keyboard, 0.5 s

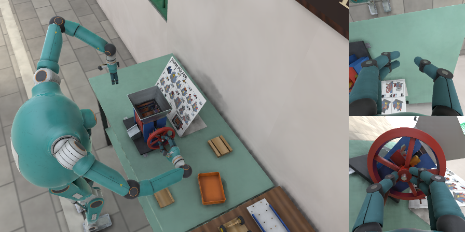R -6 1462 1021, -50 7 86, 51 -78 36, 22, tips 0 -26 151, 12 13 147, -12 13 148. L -320 1408 1432, 0 100 0, -29 0 96, 30, tips 0 24 145, 12 -22 146, -12 -23 146. Base. Camera 1581, 3 77 63, 100 -4 0

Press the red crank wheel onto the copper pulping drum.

R> d1 r1 s3 k1 e1 x15 index 0 1 1
